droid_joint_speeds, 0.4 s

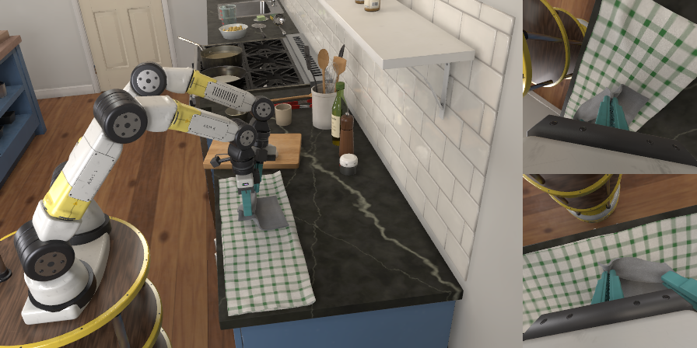R joints -27 38 -2 89 -8 58 29, 602 72 62, 0 0 -100, -1 100 0, 4. L joints 12 39 8 79 0 74 -79, 632 188 65, -19 -27 -95, 94 25 -25, 4. Camera 582 -1185 939, 5 86 -51, 99 -10 -7

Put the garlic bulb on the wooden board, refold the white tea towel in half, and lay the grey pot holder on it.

[-0.05, -0.03, -0.02, 0.38, -0.02, -0.35, 0.09, 1.00, 0.03, 0.04, -0.02, 0.25, -0.01, -0.12, 0.00, 1.00]
